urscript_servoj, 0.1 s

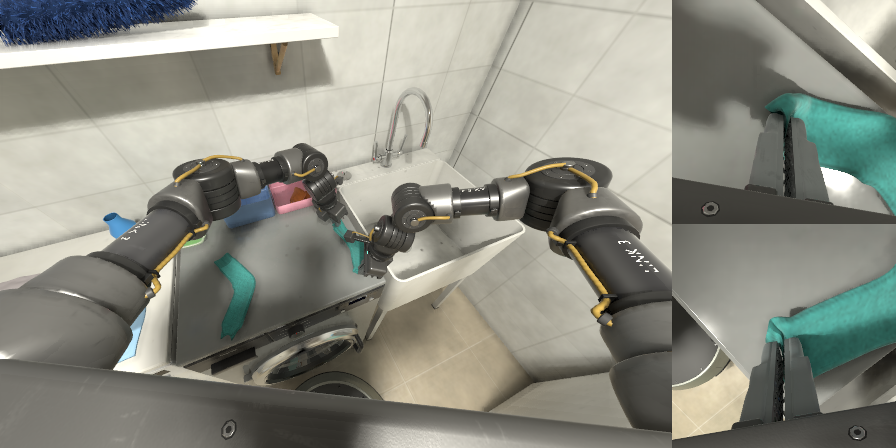R joints 84 16 -108 105 -57 -14 84, 463 -43 343, 6 26 -96, 100 0 7, 4. L joints 77 8 -90 60 -65 -10 101, 643 52 342, 17 -21 -96, -61 -79 7, 4. Torso joints 806. Base. Head 5 50. Camera 128 7 948, 64 6 -77, 9 -100 0
servoj([1.4622, 0.2860, -1.8832, 1.8385, -0.9948, -0.2394, 1.4679]) # right
rq_move(246) # right
servoj([1.3428, 0.1419, -1.5787, 1.0428, -1.1410, -0.1677, 1.7633]) # left
rq_move(246) # left
set_torso([0.806])
set_base([0.000, 0.000, 0.0000])
set_head([0.0889, 0.8713])

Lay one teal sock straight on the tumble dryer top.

servoj([1.5162, 0.2846, -1.8469, 1.8858, -1.0460, -0.2012, 1.5313]) # right
rq_move(243) # right
servoj([1.3846, 0.1628, -1.5457, 1.0975, -1.2036, -0.1634, 1.8026]) # left
rq_move(243) # left
set_base([0.000, 0.000, 0.0002])
